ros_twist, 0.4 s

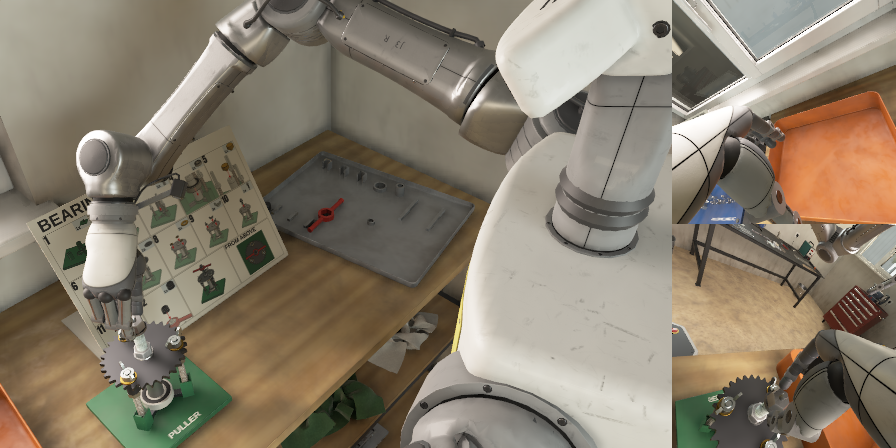R 593 14 210, 0 3 -100, -44 90 3, 17, tips 15 27 134, 17 74 136, 7 47 80, -11 44 71. L 595 375 342, 0 0 -100, -99 -11 0, 104, tips 9 10 133, 25 -112 135, 6 -113 135, -11 -113 131. Base. Camera 88 409 854, 33 -70 -63, -91 -42 0

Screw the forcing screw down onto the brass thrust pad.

right_twist: {linear: {x: 0.000, y: 0.000, z: 0.000}, angular: {x: 0.00, y: 0.00, z: 0.00}}
right_gripper: {position: 0.007}
right_thumb: {thumb_x: 0.004, thumb_y: 0.017, thumb_z: 0.000}
right_index: {index_x: 0.001, index_y: -0.019, index_z: 0.000}
right_middle: {middle_x: 0.000, middle_y: 0.000, middle_z: 0.000}
right_ring: {ring_x: 0.000, ring_y: 0.000, ring_z: 0.000}
left_twist: {linear: {x: 0.001, y: 0.000, z: 0.000}, angular: {x: 0.00, y: 0.00, z: 0.00}}
left_gripper: {position: 0.104}
left_thumb: {thumb_x: 0.000, thumb_y: 0.000, thumb_z: 0.000}
left_index: {index_x: 0.000, index_y: 0.000, index_z: 0.000}
left_middle: {middle_x: 0.000, middle_y: 0.000, middle_z: 0.000}
left_ring: {ring_x: 0.000, ring_y: 0.000, ring_z: 0.000}
cmd_vel: {linear: {x: 0.000, y: 0.000}, angular: {z: 0.000}}
